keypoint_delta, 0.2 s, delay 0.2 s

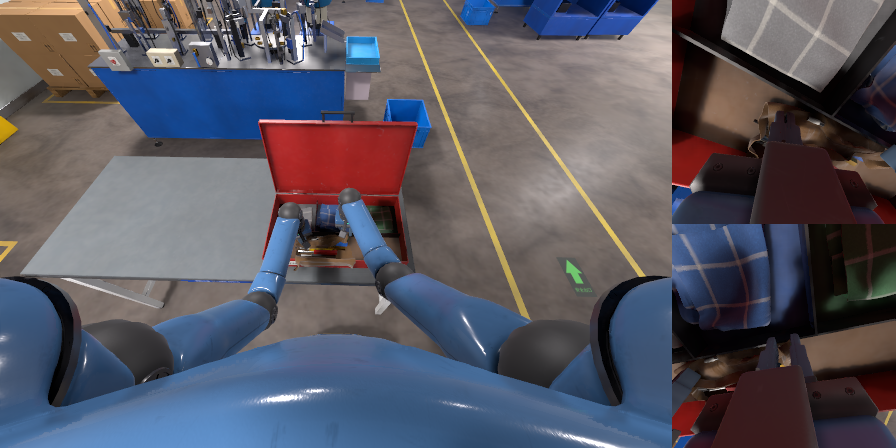R 46 820 473, 0 100 0, 100 0 -6, 20. L -139 837 441, 5 100 7, 95 -7 31, 2. Base. Head 0 58. Camera 1671, 0 85 53, 100 0 0

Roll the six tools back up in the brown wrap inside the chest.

R500502501505501498495501499 L500500500496501499505500502 B500500500
